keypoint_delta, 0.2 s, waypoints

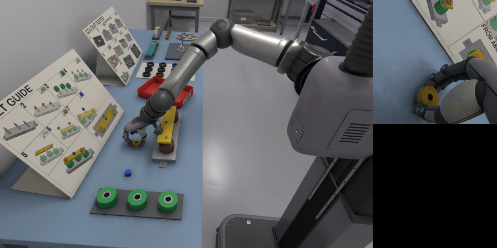R -162 582 583, 0 100 0, -100 0 3, 22, tips 13 21 104, 20 55 105, 6 55 105, -8 36 47. Base. Camera 1396, 2 64 77, 100 -3 0

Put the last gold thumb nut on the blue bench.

R500502500486499499515499499t501517495i499492498m500492497r500500500 B500500500
